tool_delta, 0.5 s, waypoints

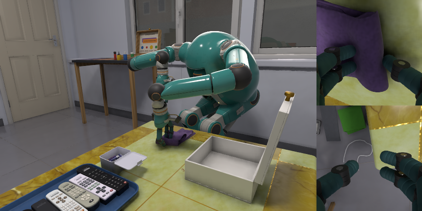R 21 286 1106, 0 100 0, -67 1 -74, 27, tips 0 -22 145, 12 22 146, -12 21 146. L 20 388 827, 13 96 26, -44 29 -85, 33, tips 0 26 145, 12 -25 146, -12 -24 146. Base. Camera 413, -1 27 96, 100 3 0

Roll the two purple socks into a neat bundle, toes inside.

R500500500500500500501t500500500i500500500m500501500 L500492500500500500486t500493500i500508500m500507500 B500500500
